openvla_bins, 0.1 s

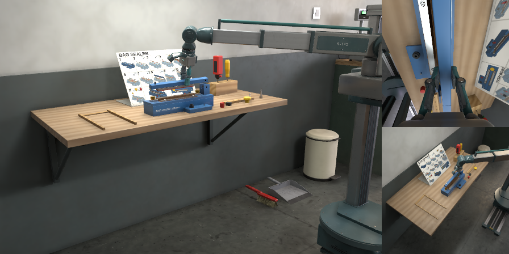R -28 -222 1777, -11 89 44, -56 -42 71, 23. Base. Camera 1227, -1 -96 -27

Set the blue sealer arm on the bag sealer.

128 130 129 128 128 129 33 128 128 128
